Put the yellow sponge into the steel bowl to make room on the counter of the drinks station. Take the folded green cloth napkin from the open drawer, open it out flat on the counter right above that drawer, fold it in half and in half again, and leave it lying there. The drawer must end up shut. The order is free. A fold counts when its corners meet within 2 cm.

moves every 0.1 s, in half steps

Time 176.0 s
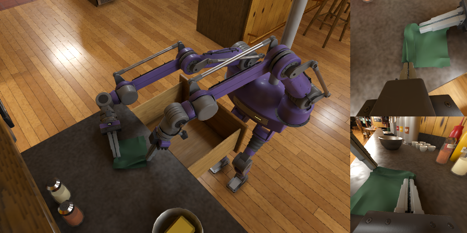C550 R442717380529534410405500470003e515676484 L473714379456588485469500595002e592635429

L491474491500506500500
L489480488500508500500
L489490483500508500500
L491500482501510502500
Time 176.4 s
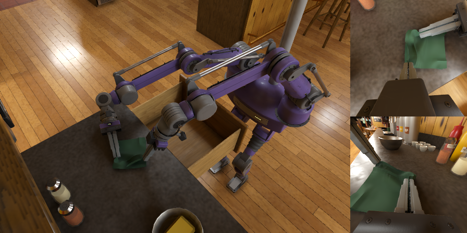C550 R442717380529534410405500470003e515676484 L470711376455588488475500597002e591637428

L494502489
L498500496
hold
hold
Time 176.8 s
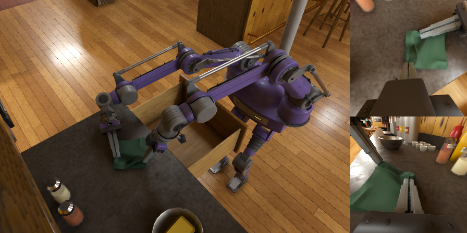C550 R442717380529534410405500470003e515676484 L470711375454588489476500597002e591638427

hold
L500510500
L501520502
L501524502499500498500
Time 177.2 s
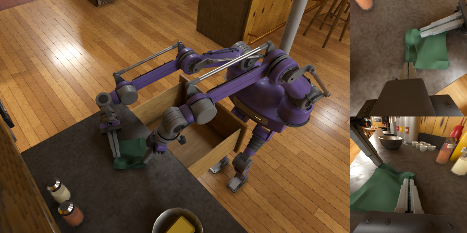C550 R442717380529534410405500470003e515676484 L470714375454588489476500597002e590638427

L501524502
L501522502
L501520502
L500512500
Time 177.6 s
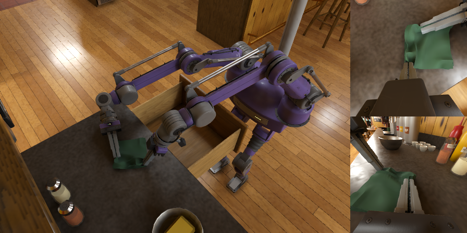C550 R442717380529534410405500470003e515676484 L470718375455588489476500597002e590639426

L501504497500500500510
L502502495500500500508
L503502492500500500518
L502500490
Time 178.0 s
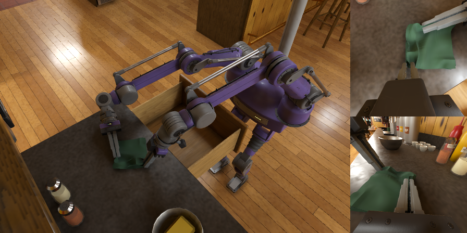C550 R442717380529534410405500470003e515676484 L470719374455588489476500597011e589639426

L502498487500500500513
L504498487
L503498485
L504492487
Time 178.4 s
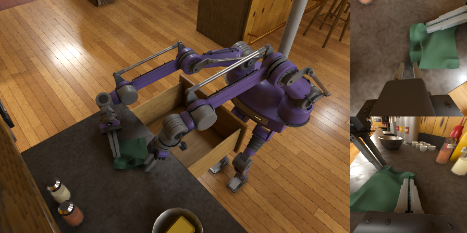C550 R442717380529534410405500470003e515676484 L471718371455588489476500597023e589640425

L504482491
L509468500
L514462509
L509474509
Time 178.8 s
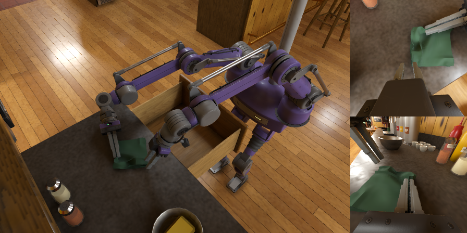C550 R442717380529534410405500470003e515676484 L473712371455588489476500597023e592637426

L502490504
hold
hold
R497500499501500506508
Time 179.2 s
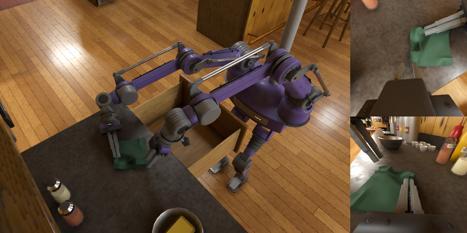C550 R442717380528534411405500470003e515676484 L473711371455588489476500597023e592637426

R493500499500500513519
R489500497499500516500
R489500497501500515523
R489500497501500511500
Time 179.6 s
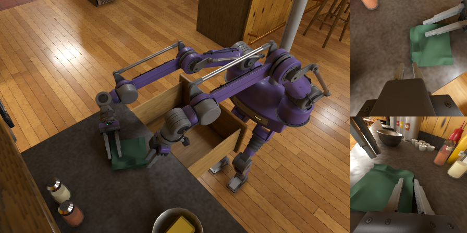C550 R440717380525538411405489469028e515675484 L473711371455588489476500597023e592637426

R489496497497500506500
R488478499484500513500
R489460506476498519500
R493454517486498507500
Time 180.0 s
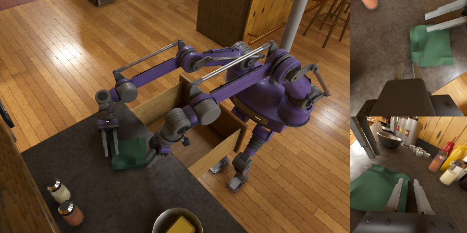C550 R438711381522530407407477471028e515674485 L473711371455588489476500597023e592637426

R498454526502500490500
R503456537513502477500
R507456548517500473500
R507460548513500477500
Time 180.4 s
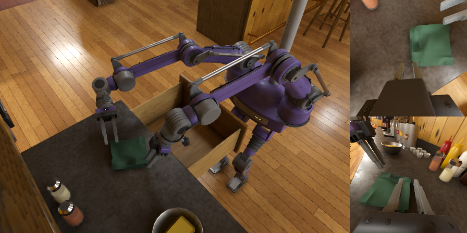C550 R438701389527534410405495470028e516668488 L473711371455588489476500597023e592637426

R507466539505500484500
R505480522
R502494508
hold
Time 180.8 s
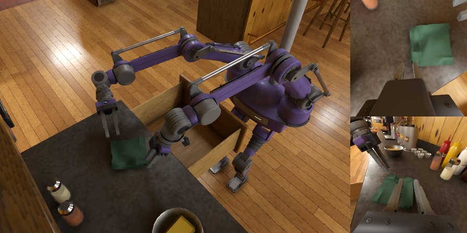C550 R439698393528534410405500470028e516664491 L473711371455588489476500597023e592637426

hold
R498492522 L480498506500500500493
R496482545 L460498510500500500487
R492474567 L448500513
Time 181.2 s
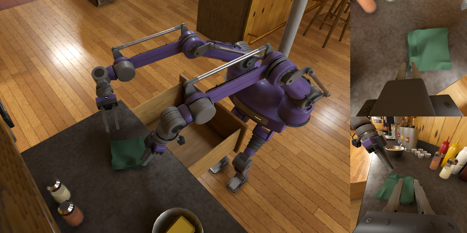C550 R439695400528534410405500470028e517661493 L468711373455589489476500597009e589639426

R491470582 L449506511
R492468588 L463516506
R492468583 L479528502
R492474567 L487534500
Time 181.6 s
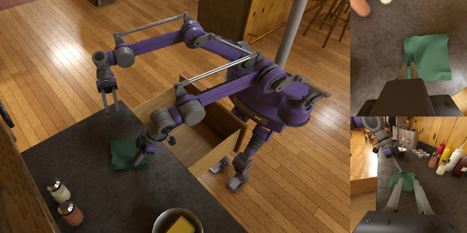C550 R437689418528534410405500470028e519653500 L461715374455588489476500597009e583647425

R495482547 L490532498
R498492526 L495520498
L499506498500500500497
R500500500
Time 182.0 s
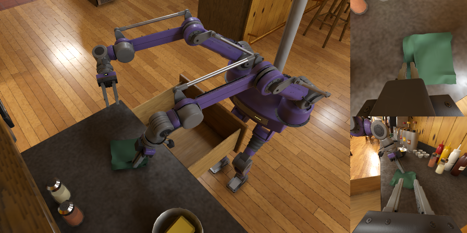C550 R436687423528534410405500470028e519651503 L460719374455588489476500597008e581649424

hold
L500500500500500500507
hold
hold
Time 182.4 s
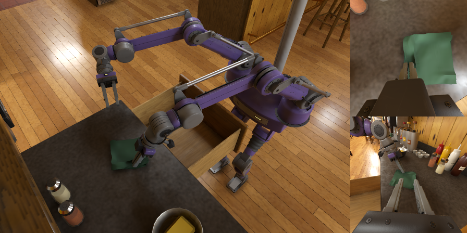C550 R436687423528534410405500470028e519651503 L460719374455588489476500597007e581649424

hold
hold
hold
L504474503
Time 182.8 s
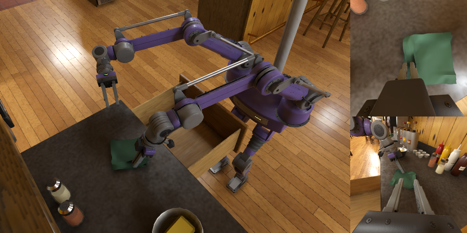C550 R436687423528534410405500470028e519651503 L460718374455588489476500597007e581649424

L511448508
L529438517502498499500
L546444523
L571462533502494495500
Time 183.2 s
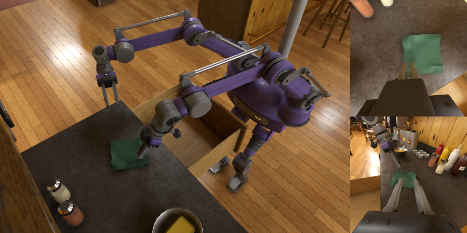C550 R436687423528534410405500470028e519651503 L467706378456589489475500597007e588640427

L595478539503492492503
L605486542503492492503
L605488542503492492503
L604488543503492492496
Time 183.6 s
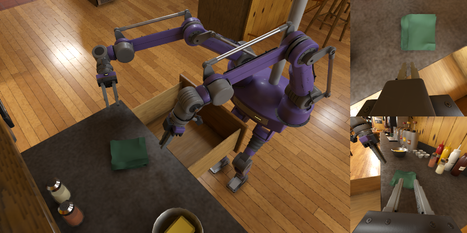C550 R437687423528534410405500470028e519651503 L490703387461591488469500595004e605625435

L604488543504492491500
L604488543504490491500
L606490544504490491495
L604492547503492492500
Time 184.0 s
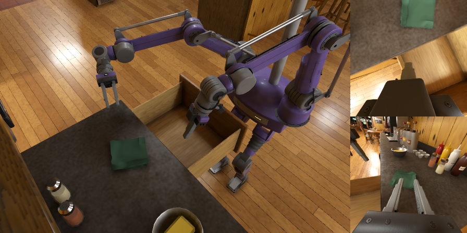C550 R436687423528534410405500470028e519651503 L513700396467594488462499593000e623615443

L601494551503492492500
L598498555503496492500
L597504560504500491500
L592508565504502491500
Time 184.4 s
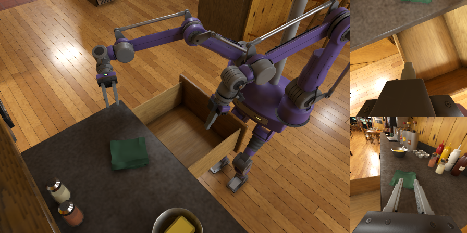C550 R436687423528534410405500470028e519651503 L534700408473596489460500592000e642612451

L588512569503504492500
L585514573503504492500
L586516575503504494500
L585518573503504494500
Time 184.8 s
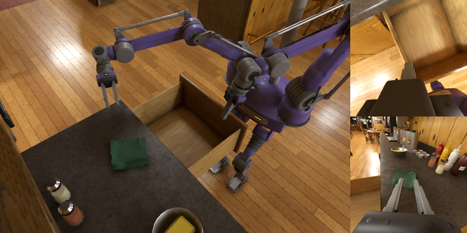C550 R436687423528534410405500470028e519651503 L553704424477597491463500593000e661613456

L584518574504504491500
L584522574504506491500
L581528573503506494500
L576544568502504495500
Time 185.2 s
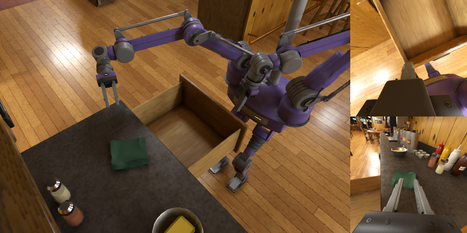C550 R436687423528534410405500470028e519651503 L571709440482598493466500594000e680619456

L569560563503502496500
L555576555
L544588545
L526596527501500497500
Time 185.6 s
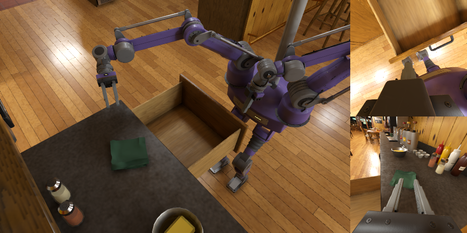C550 R437687423528534410405500470028e519651503 L583727450483598494467500594000e688624448

L509598513
L496582502
L492562493
L495536494
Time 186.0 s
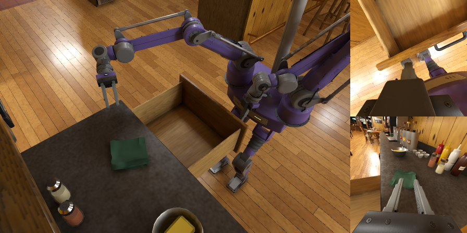C550 R436687423528534410405500470028e519651503 L582743450483598494467500594000e665614448

hold
hold
L500500500
hold
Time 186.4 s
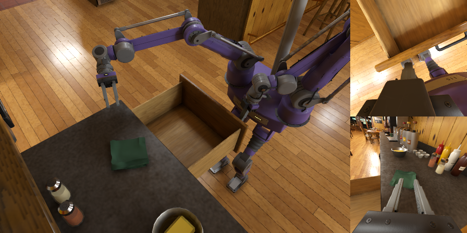C550 R437687423528534410405500470028e519651503 L582744450484598494467500594000e661613449

L497500499
L488502490
L476504481
L469504475
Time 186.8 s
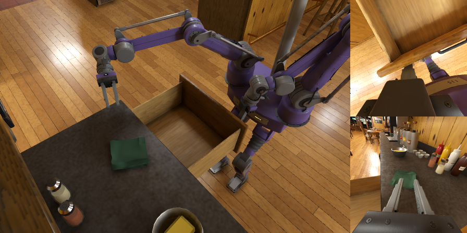C550 R437687423528534410405500470028e519651503 L580744448484599495467500594000e657613449

L468504474
L457504466498500505500
R496502497502500499500 L449504459496500509500
L435504448494500514500
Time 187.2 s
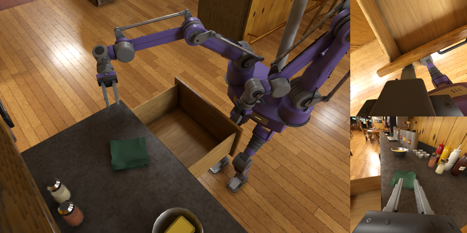C550 R437687423528534410405500470028e519651503 L572744441481598494466500594000e649612450

L426504440492502520500
L419504436491502523500
L418502434491500523500
L417502435491500523500
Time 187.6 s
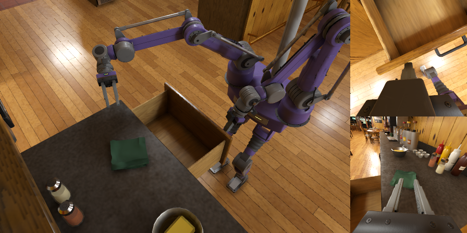C550 R437687423528534410405500470028e519651503 L557745429467594489467499594000e638612449

L417502435491500523500
L417500435491500523500
L418500437491500523500
L418500437491500523500
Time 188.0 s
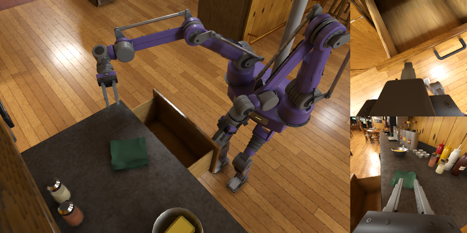C550 R437687423528534410405500470028e519651503 L542745416454588484466500594000e626614445

L418500437491502523500
L418498437491502523500
L416498438491500523500
L415498436491500523500
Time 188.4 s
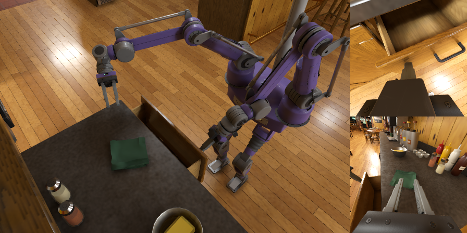C550 R437687423528534410405500470028e519651503 L526745404443579480466500594000e615619439

L418498439491500523500
L424498445492500520500
L435496453494502514500
L443496460497502511500
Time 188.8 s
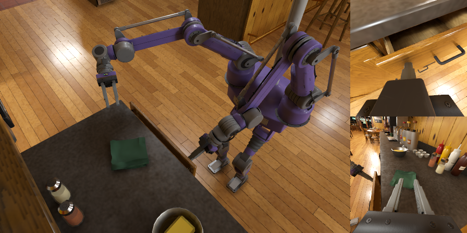C550 R437687423528534410405500470028e519651503 L513745393435572477467500594000e607624433

L448496464
L452496469
L456496471
L466496482
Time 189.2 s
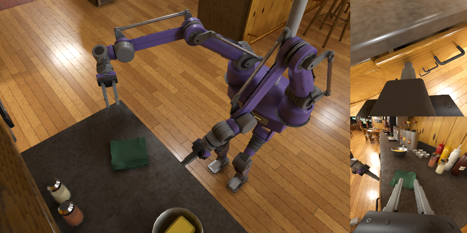C550 R437687423528534410405500470028e519651503 L506745387434572477466499594000e603627430

hold
hold
hold
L486496498
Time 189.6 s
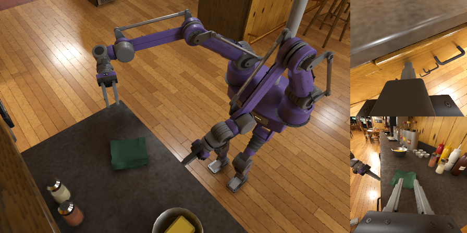C550 R437687423528534410405500470028e519651503 L506745386434572477466499594000e602628430

L483496498
L479496495
L479496495
L479494495
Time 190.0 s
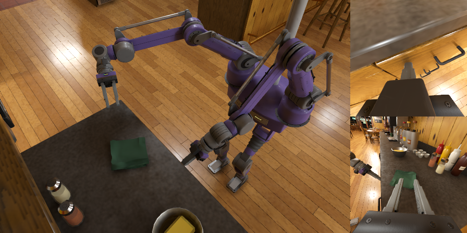C550 R437687423528534410405500470028e519651503 L504745385434572477466499594000e602628430

L479494495
L479494495
L480494497
L480496497
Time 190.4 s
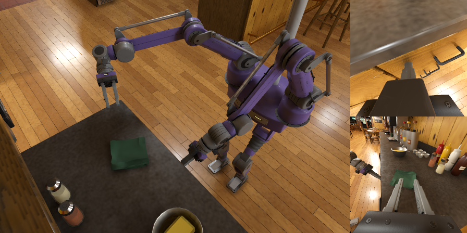C550 R437687423528534410405500470028e519651503 L503745384434572477466499594000e601629429

L477494494
L474494493
L497502499500500500500
hold
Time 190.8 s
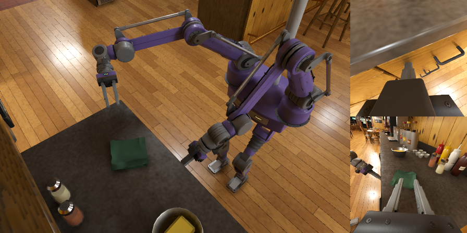C550 R436687423528534410405500470028e519651503 L503745384436573477466499594000e601628429

hold
hold
hold
hold
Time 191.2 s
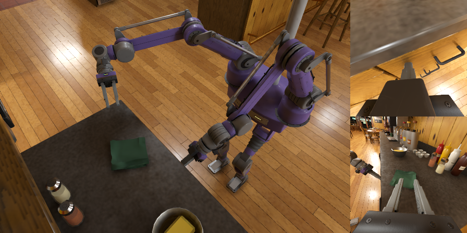C550 R437687423528534410405500470028e519651503 L503745384435573477466499594000e601629429

L512490514498500501511
L530480527498500501530
L549470542
L556464547500500500534
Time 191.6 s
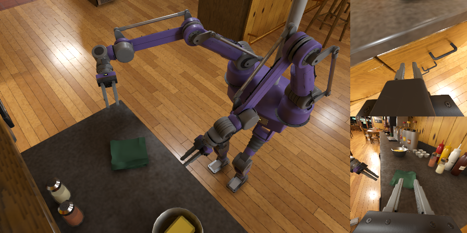C550 R436687423528534410405500470028e519651503 L510740391435572477466500594028e607624433

L549470542
L535478532
L517488516
hold
